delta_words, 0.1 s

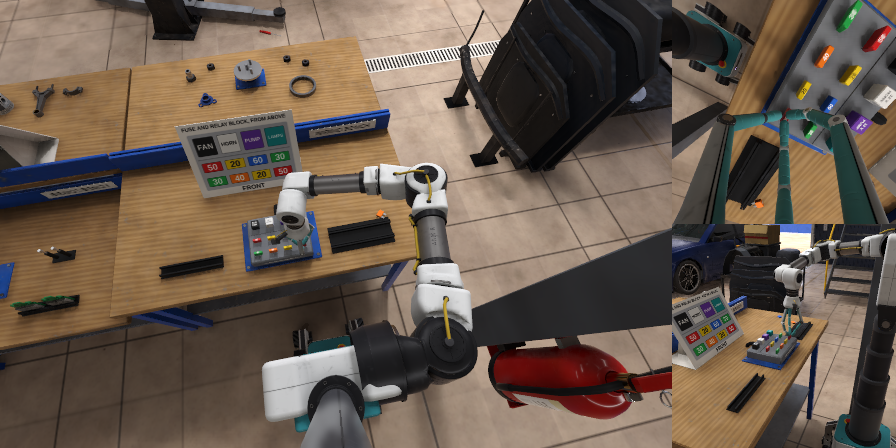R -127 1052 391, -1 100 1, -20 -1 98, 7, tips 0 -10 199, 9 5 199, -7 5 198. Base. Camera 1136, 0 91 41, 100 0 0

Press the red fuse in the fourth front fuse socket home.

R right 1 down 15 near 1 tipaway 0 open 2t500500500i500500501m499501501 B500500500
